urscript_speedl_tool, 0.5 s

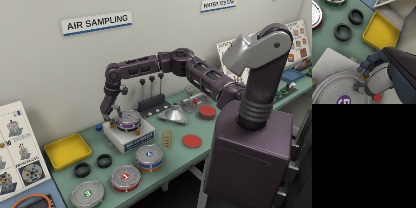R -159 587 797, 39 90 18, -81 43 -41, 21, tips 12 21 105, 21 54 106, 5 54 106, -8 35 48, -18 35 44. Base. Camera 1487, 1 54 84, 100 -1 0

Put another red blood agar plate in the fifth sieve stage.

speedl(in_tool([0.002, -0.015, -0.032, 0.00, 0.00, 0.00]), a=5)
rq_move(184)
set_thumb([0.001, 0.008, 0.001])
set_index([-0.001, -0.003, -0.001])
set_middle([0.000, 0.000, 0.000])
set_ring([0.000, -0.001, 0.012])
set_little([0.001, -0.001, 0.006])
set_base([0.000, 0.000, 0.000])
